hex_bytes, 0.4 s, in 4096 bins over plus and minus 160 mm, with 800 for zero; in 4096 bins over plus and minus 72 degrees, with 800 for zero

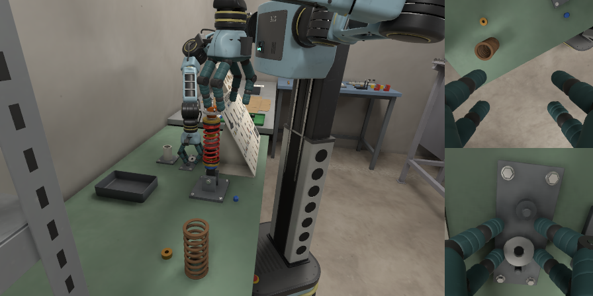R -122 492 985, 0 100 0, -100 0 9, 28, tips 19 -22 131, 19 23 131, -19 23 131, -19 -23 132. L 14 117 518, 0 100 1, 67 0 74, 63, tips 18 39 131, 19 -40 131, -19 -40 131, -19 40 131. Base. Camera 511, 1 40 92, 100 -3 0

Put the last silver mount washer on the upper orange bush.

800800800800800800F7C8008707D58007647C580075D7C18008AB7C08008008008008008006EA800800800800800800800800800800800800800800800
